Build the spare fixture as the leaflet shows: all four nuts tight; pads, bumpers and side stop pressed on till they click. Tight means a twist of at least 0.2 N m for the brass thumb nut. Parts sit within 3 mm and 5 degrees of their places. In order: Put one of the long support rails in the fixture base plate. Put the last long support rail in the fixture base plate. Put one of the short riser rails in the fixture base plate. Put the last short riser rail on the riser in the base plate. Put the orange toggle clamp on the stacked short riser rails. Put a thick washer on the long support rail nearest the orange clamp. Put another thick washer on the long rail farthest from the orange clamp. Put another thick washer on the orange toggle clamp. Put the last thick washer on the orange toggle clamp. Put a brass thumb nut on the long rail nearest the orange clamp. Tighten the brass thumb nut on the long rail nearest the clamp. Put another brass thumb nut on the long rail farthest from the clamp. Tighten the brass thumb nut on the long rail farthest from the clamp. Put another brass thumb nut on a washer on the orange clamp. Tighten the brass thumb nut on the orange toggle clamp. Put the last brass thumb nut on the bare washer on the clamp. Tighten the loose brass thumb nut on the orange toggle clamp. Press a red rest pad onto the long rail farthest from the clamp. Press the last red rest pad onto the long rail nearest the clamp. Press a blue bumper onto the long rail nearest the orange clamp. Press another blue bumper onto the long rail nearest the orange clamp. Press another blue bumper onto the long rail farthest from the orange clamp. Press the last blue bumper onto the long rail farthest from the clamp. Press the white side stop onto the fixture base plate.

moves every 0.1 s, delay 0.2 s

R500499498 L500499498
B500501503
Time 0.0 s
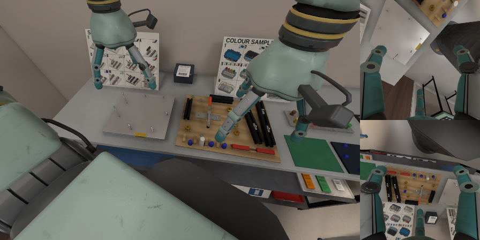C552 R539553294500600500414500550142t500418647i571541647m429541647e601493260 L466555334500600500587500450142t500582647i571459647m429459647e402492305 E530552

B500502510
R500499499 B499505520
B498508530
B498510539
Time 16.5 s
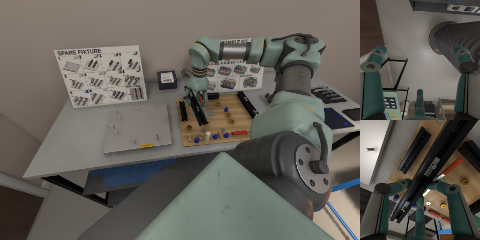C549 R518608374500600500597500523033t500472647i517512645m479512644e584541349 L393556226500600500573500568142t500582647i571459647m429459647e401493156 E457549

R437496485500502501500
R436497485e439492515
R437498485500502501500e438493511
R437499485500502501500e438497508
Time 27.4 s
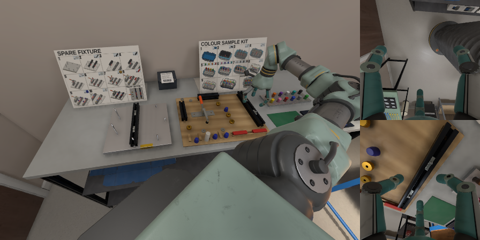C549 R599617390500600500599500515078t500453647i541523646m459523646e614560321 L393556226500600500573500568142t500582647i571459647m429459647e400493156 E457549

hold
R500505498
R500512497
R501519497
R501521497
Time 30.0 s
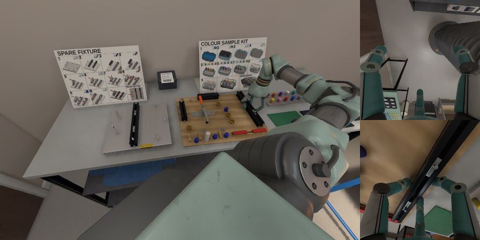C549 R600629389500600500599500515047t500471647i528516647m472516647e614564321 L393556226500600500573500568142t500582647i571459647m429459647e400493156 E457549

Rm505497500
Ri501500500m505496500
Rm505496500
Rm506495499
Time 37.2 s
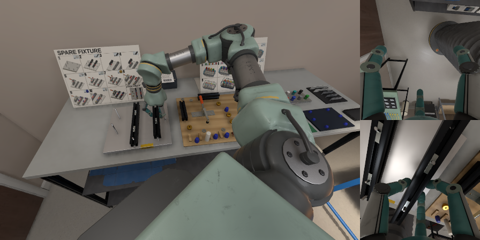C549 R476616363498600505599502513029t500470647i518510644m488511644e545539361 L393555226500600500573500568142t500582647i571459647m429459647e401493156 E457549

R500513499
R500513499
R500512499
R501511499
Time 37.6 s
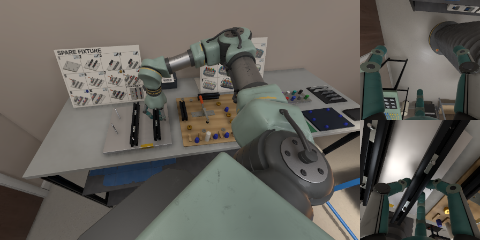C549 R475621363498600505599502513029t500470647i518510644m488511644e544541361 L393555226500600500573500568142t500582647i571459647m429459647e401493156 E457549

R501509499
R501505499
hold
hold
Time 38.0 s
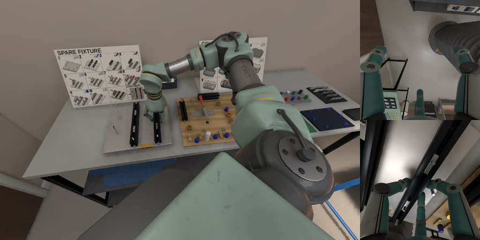C549 R475626362498600505599502513029t500470647i519510644m487511645e544544361 L393555226500600500573500568142t500582647i571459647m429459647e401493156 E457549

R501499499t500515494i500493499m502493498
Rt500505498i500498499m500496499
Rt500499500i501500500m499500500
Rt500498500i502501500m498501500
Rt500497500i504501500m496501500
Rt500496500i504502500m495501500
Rt500490499i513507501m480508501
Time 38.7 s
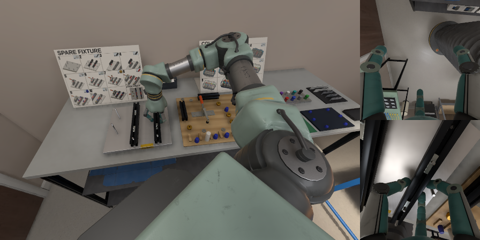C549 R475626363497600505599502513033t500468647i520512644m487513644e544544361 L393555226500600500573500568142t500582647i571459647m429459647e401493156 E457549

Rt500493500i512507502m481508502
Rt500497500m486506502
Rm494502501
Ri502501501
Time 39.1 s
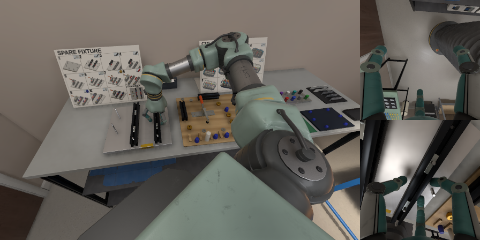C549 R475626363498600505599502513060t500459647i531518646m469519646e544544361 L393555226500600500573500568142t500582647i571459647m429459647e401493156 E457549

R501496499
R501493499
R501487500
R501484500
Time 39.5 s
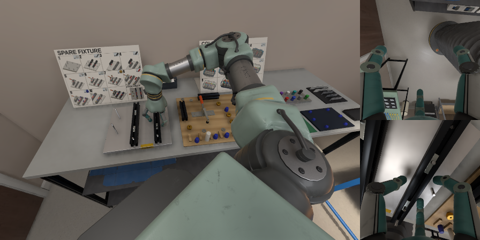C549 R475625362498600505599502513064t500460647i534520647m466520647e544544361 L393555226500600500573500568142t500582647i571459647m429459647e401493156 E457549

R500484500
R500487499
R500492499
R501496499
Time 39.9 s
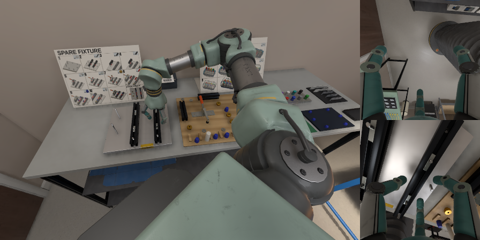C549 R475620363497600505599502513064t500460647i534520647m466520647e545541361 L393555226500600500573500568142t500582647i571459647m429459647e401493156 E457549

hold
hold
R507494503
R513490508t500497500i503502500m496502500
R523487514499500499500t500493500i506504500m493503500
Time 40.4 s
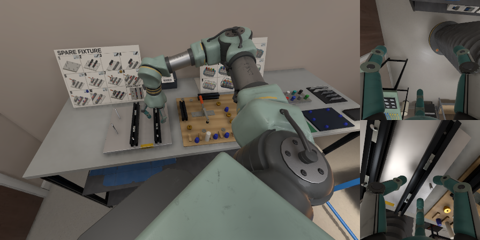C549 R475619363498600505599502513064t500460647i534520647m466520647e545541361 L393555226500600500573500568142t500582647i571459647m429459647e401493156 E457549

R531489519m494503500
R540490525498500499500i504502500
R545493528
R544496528498501499500
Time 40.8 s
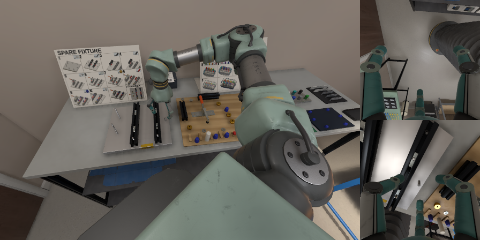C549 R486615370498600503599501513077t500453647i540523647m460523647e555539360 L393555226500600500573500568142t500582647i571459647m429459647e401493156 E457549

R541499526
R534501521499500499500
R528503517499500499500
R520505512
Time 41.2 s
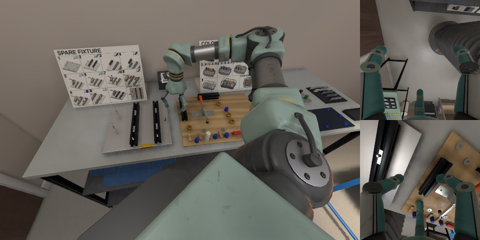C549 R499615378499600501599501512077t500453647i540523647m460523647e564540357 L393555226500600500573500568142t500582647i571459647m429459647e401493156 E457549

R514506507
R508504503
hold
hold
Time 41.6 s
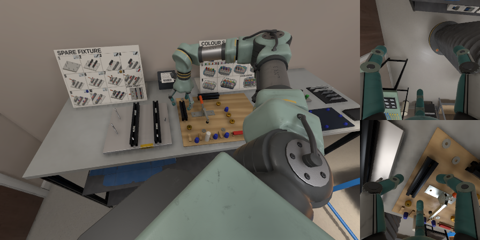C549 R507617383500600500599500512077t500453647i540523647m460523647e570541356 L393555226500600500573500568142t500582647i571459647m429459647e401493156 E457549

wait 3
R499499499
hold
hold
R500498499
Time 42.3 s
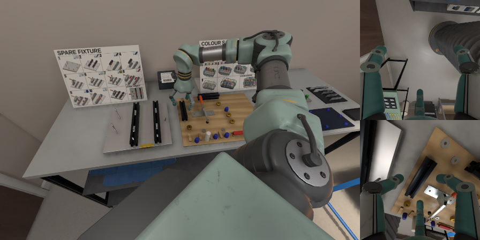C549 R507617383500600501599500512077t500453647i540523647m460523647e570542356 L393555226500600500573500568142t500582647i571459647m429459647e401493156 E457549

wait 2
R501505497
R502512496
R502519496
R502521497e493505503
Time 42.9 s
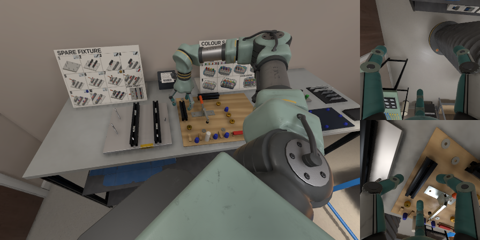C549 R506618383500600501599500512077t500453647i540523647m460523647e570542356 L393555226500600500573500568142t500582647i571459647m429459647e401493156 E457549

R501520498e493505503
R501516499500500500500
R501510499
R501506499
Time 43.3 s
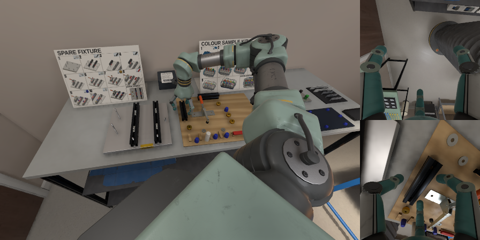C549 R507627382500600500599500512078t500453647i540523647m459523647e569545357 L393556226500600500573500568142t500582647i571459647m429459647e401493156 E457549

hold
hold
hold
Rt500505500i496498500m504498500
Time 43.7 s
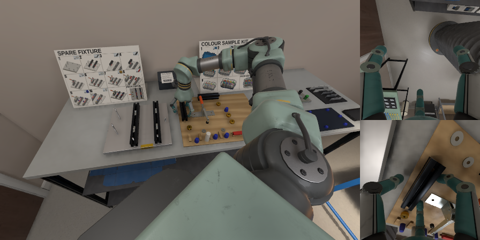C549 R507629382500600500599500512078t500453647i540523647m459523647e568546357 L393556226500600500573500568142t500582647i571459647m429459647e401493156 E457549

hold
Rt500505500i496498500m504498500
Rt500506500i496497500m504497500
Rt500506500i496497500m504497500
Rt500506500i495497500m505497500
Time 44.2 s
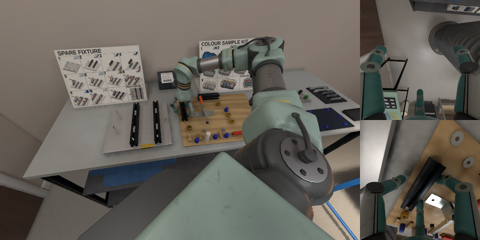C549 R507629382500600500599500512068t500459647i537521647m463521647e568546357 L393556226500600500573500568142t500582647i571459647m429459647e401493156 E457549

Rt500506500i495497500m505498500
Rt500506500i495497500m505498500
Rt500506500i495497500m505497500
Rt500506500i495497500m504497500
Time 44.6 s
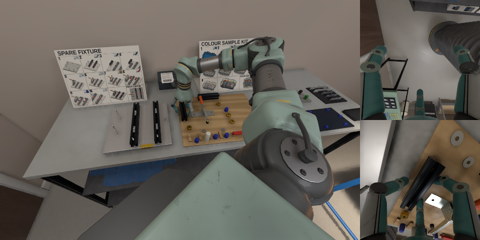C549 R507629382500600500599500512055t500467647i531518647m469518647e568546357 L393556226500600500573500568142t500582647i571459647m429459647e401493156 E457549

Rt500506500i495497500m505497500
Ri495497500m505497500
Rt500501499i500500499
Ri501500499m505496499
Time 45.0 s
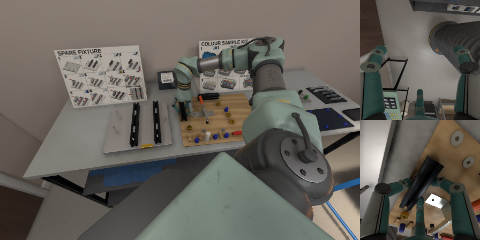C549 R507629382500600500599500512043t500472648i526516647m474516647e568546357 L393556226500600500573500568142t500582647i571459647m429459647e401493156 E457549

Rm505496499
Rm505496499
Rt500505498i497498499
Rt500511497i490494497m509493496
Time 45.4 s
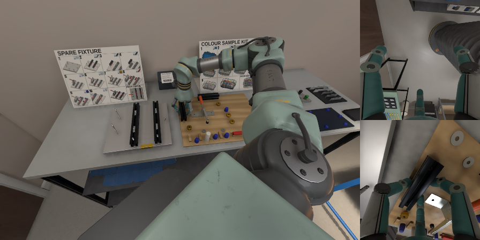C549 R507629382500600500599500512041t500471647i526516646m478514647e568546357 L393556226500600500573500568142t500582647i571459647m429459647e401493156 E457549

R500497499t500515494i484490493m514490492
R500495499t500516494i485490494m515488492
R500490499t500518493i491490495m511488493
R500486498t500517494i493491496m509489495
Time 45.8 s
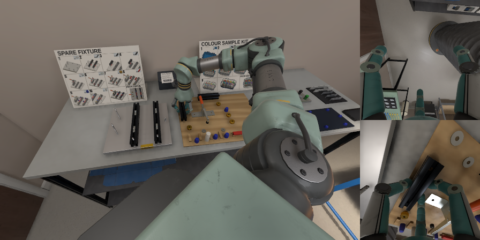C549 R507629382500600500599500512031t500473647i517514644m485514644e568546357 L393556226500600500573500568142t500582647i571459647m429459647e401493156 E457549

R500482498t500516494i494491496
R500479499
R500480499
R500483499
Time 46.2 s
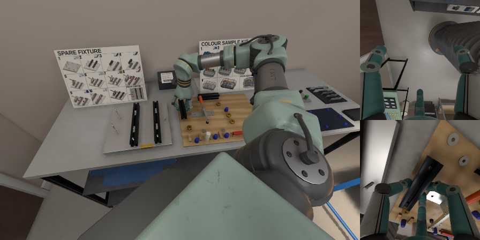C549 R507624382500600500599500512026t500473647i514513643m489513643e569544356 L393556226500600500573500568142t500582647i571459647m429459647e401493156 E457549

R501489499
hold
hold
R500498499
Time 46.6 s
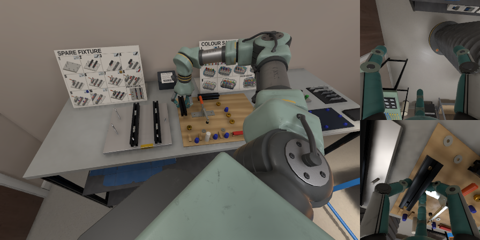C549 R507619382500600500599500512026t500473647i514513643m489513643e570542356 L393556226500600500573500568142t500582647i571459647m429459647e401493156 E457549

Ri495491497m505488495
hold
R498494498
R493487496
R483481493
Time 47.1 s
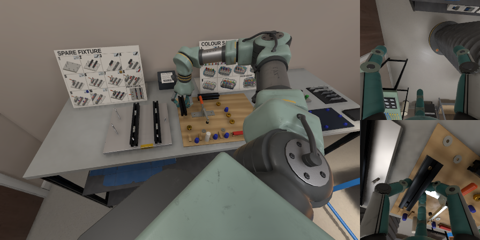C549 R507619382500600500599500512026t500472647i513513643m489513643e570542356 L393556226500600500573500568142t500582647i571459647m429459647e401493156 E457549

R473478489500500501500
R462478486
R452478482500499501500
R446480480500499501500
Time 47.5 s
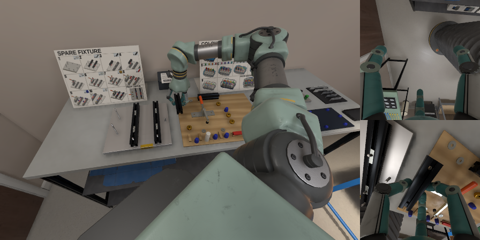C549 R500613380499600500599501512026t500472647i513513643m489513643e567540357 L393556226500600500573500568142t500582647i571459647m429459647e401493156 E457549

R443482479
R443484479500500501500t500517493i496491496m504487495
R442485478500500502500
R443487479
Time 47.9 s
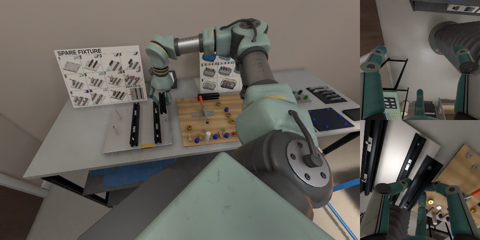C549 R480607373499600500599501513026t500472647i513513643m489513643e552535359 L393556226500600500573500568142t500582647i571459647m429459647e401493156 E457549

R443489478500499502500e444492496
R442490478
R442492479
R444494480500500502500i497490497
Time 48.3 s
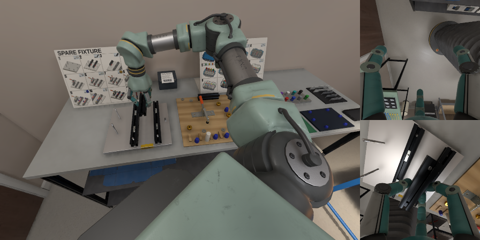C549 R459602365497600500599503514026t500472647i513513643m489512643e533532360 L393556226500600500573500568142t500582647i571459647m429459647e401493156 E457549

R449497481
R456500484
R464503487500499502500
R474506491m503487496
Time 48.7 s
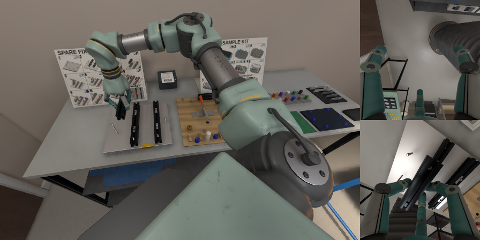C549 R437601358496600500599504514026t500472647i513512643m489512643e509532354 L393555226500600500573500568142t500582647i571459647m429459647e402493156 E457549

R483508494
R491508497
hold
hold
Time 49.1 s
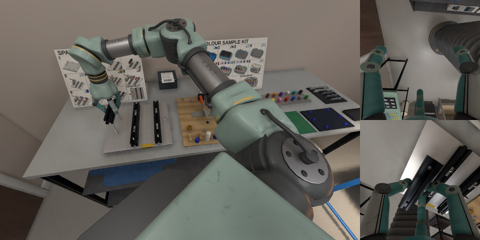C549 R428604355495600500599505514026t500472647i513512643m489512643e502534352 L393555226500600500573500568142t500582647i571459647m429459647e402493156 E457549

hold
R502498499
hold
Rt500518493i498490498m503486496
R502499501
R503501501500499500500
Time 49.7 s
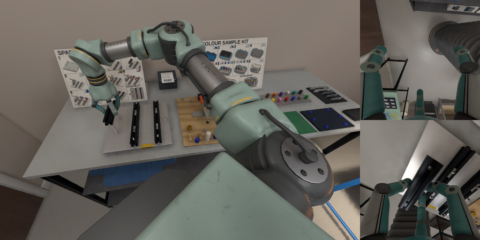C549 R428605355495600500599505514026t500472647i513512643m489512643e501535352 L393555226500600500573500568142t500582647i571459647m429459647e402493156 E457549

R503503501t500517493i495492496m507490495
R503504500
R502505500
R502505500
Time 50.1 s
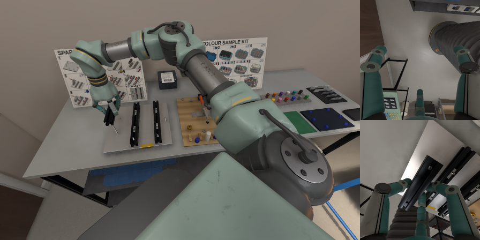C549 R428606355495600500599505515026t500472647i513512643m489512643e502536352 L393555226500600500573500568142t500582647i571459647m429459647e402493155 E457549

R502505500
R502503500
hold
hold
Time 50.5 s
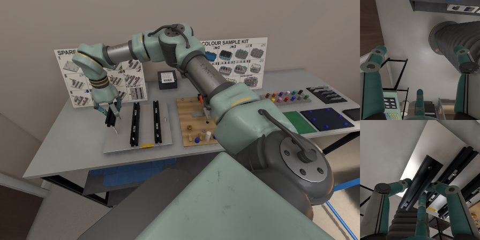C549 R428608355495600500599505515026t500472647i513512643m489513643e502537352 L393555226500600500573500568142t500582647i571459647m429459647e402493156 E457549

hold
hold
hold
R502498500
R503498500
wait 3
R502504500
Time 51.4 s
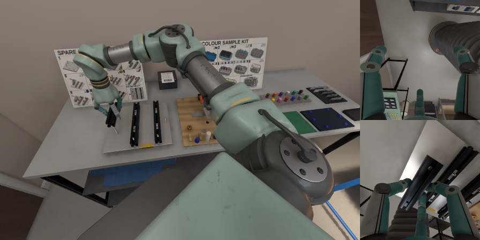C549 R429608355495600500599505515025t500472647i512512643m489512643e502537352 L393555226500600500573500568142t500582647i571459647m429459647e402493155 E457549

R502510500
R502518500
R502523500501500500500
R502526499
R503525499
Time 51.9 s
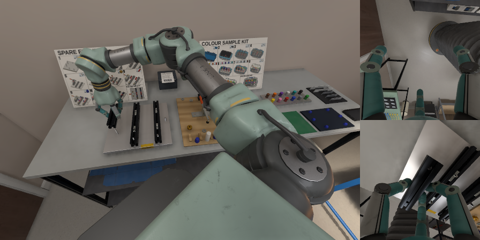C549 R429613356495600500599505515025t500472647i512512643m489512643e501541353 L393555226500600500573500568142t500582647i571459647m429459647e402493156 E457549

R502524499
R502521500
R502517500i496492497m505489495
R502511500
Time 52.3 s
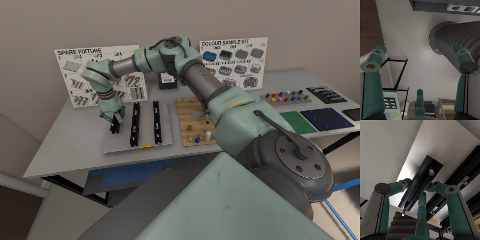C549 R429623355495600501599505515025t500472647i512512643m490512643e501546353 L393556226500600500573500568142t500582647i571459647m429459647e402493156 E457549

R502506499
Rt500513496i497494498m505493497
Rt500504499i499498499m501497499
R502501500t500499500i501500500m499500500
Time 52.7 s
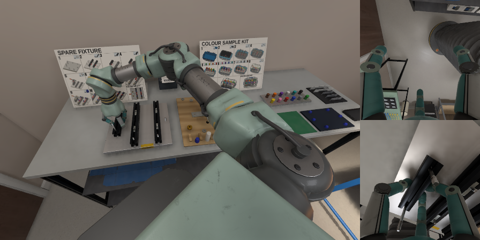C549 R429627355495600501599505515025t500472647i512512643m490512643e500548353 L393555226500600500573500568142t500582647i571459647m429459647e402493156 E457549

Rt500498500i502501500m498501500
Rt500497499i503501500m496501500
Rt500497500i504502501m496502501
Rt500489500i515506503m483507503
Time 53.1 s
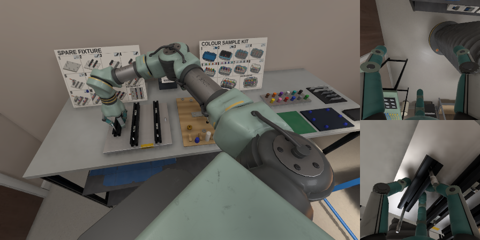C549 R429627356495600501599505515030t500469647i514514643m488514643e500549353 L393555226500600500573500568142t500582647i571459647m429459647e402493156 E457549

Rt500491500i517506503m481506503
Rt500495499i515504502m484504502
Rm491502501
Rt500501500i504501501
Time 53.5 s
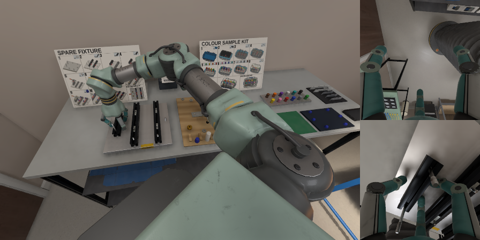C549 R429627355495600501599505515058t500459647i530519646m470519646e500549353 L393555226500600500573500568142t500582647i571459647m429459647e402493156 E457549

hold
R501498500i502501500m498500500
R501495500i501500500
R501492499m499500500
R502487499
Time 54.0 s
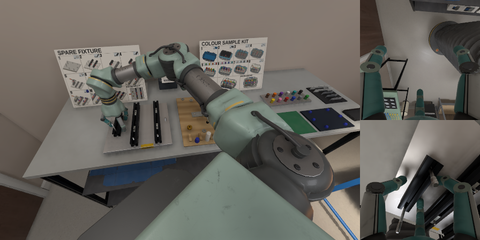C549 R429627356495600501599505515064t500460647i534520646m466520646e500548353 L393555226500600500573500568142t500582647i571459647m429459647e402493156 E457549

R502484500
R502484500
R502487500
R501491499
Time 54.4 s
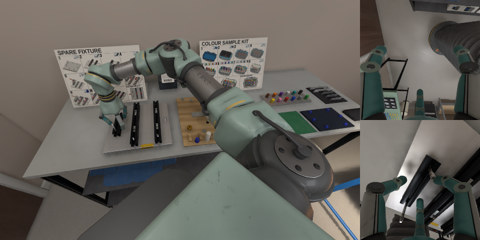C549 R429622356495600501599505515064t500460647i534520646m466520646e501545353 L393555226500600500573500568142t500582647i571459647m429459647e402493156 E457549

hold
hold
R502499500
hold
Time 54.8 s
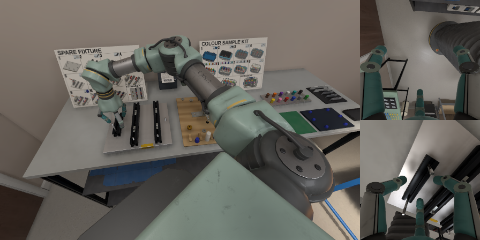C549 R429620355495600501599505515064t500460647i534520646m466520646e501544353 L393555226500600500573500568142t500582647i571459647m429459647e402493156 E457549

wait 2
R508493503500505500500
R515487506500511500500
R526482512500515500500
R536482516500517500500
R547484522499519499500
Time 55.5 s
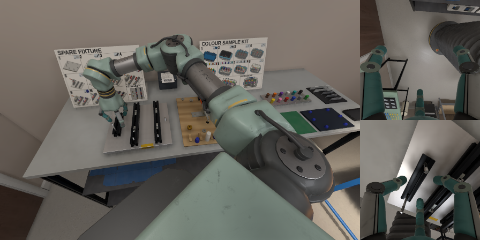C549 R431618357495600501599505510064t500460647i534520646m466520646e503543354 L393556226500600500573500568142t500582647i571459647m429459647e402493156 E457549

R553486525499521499500t500497500i503502500m497502500
R557487526499521499500
R557488526500520499500
R558489526500520499500
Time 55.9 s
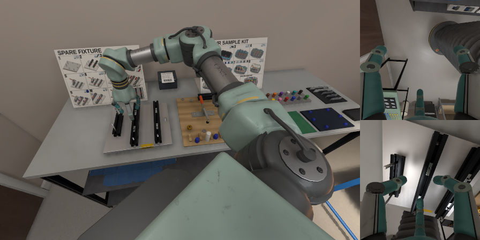C549 R446613364496600501599504486065t500460647i535520646m465520646e518539358 L393555226500600500573500568142t500582647i571459647m429459647e402493156 E457549

R558491526500519499500
R557492526500519499500
R557493526499519499500
R557493527499519499500
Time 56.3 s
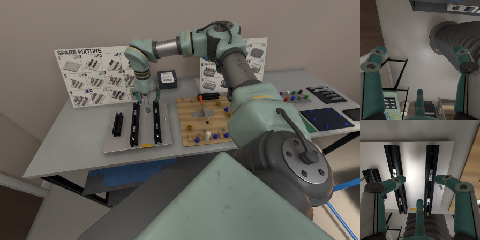C549 R469609375497600502591504459070t500457647i537522646m463522646e542537361 L393555226500600500573500568142t500582647i571459647m429459647e401493156 E457549

R558494527499519499500
R557495527500519499500
R557496527500519499500
R558498527500519500500
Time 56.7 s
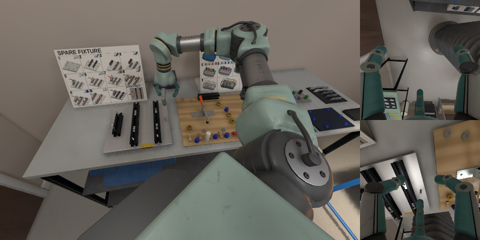C549 R490607385498600502578503438070t500457647i537522646m463522646e558538359 L393555226500600500573500568142t500582647i571459647m429459647e401493156 E457549

R558499527500519500500
R559501527499519499500
R558501527499519499500
R557503526499520499500
